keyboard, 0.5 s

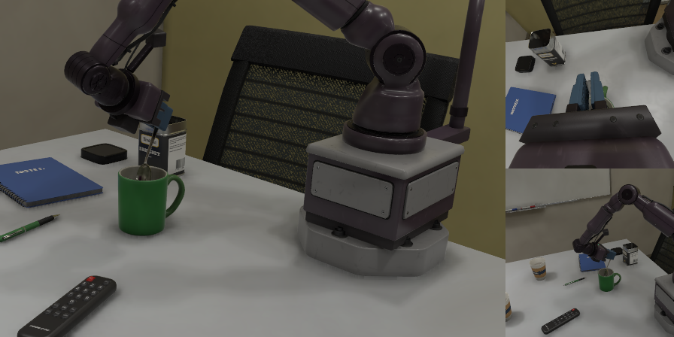R -130 296 1151, 48 49 73, 84 -1 -54, 8. Camera 479, 2 31 95, 100 -7 0

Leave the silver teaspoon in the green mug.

> a2 f46 s3 k6 j3 x8
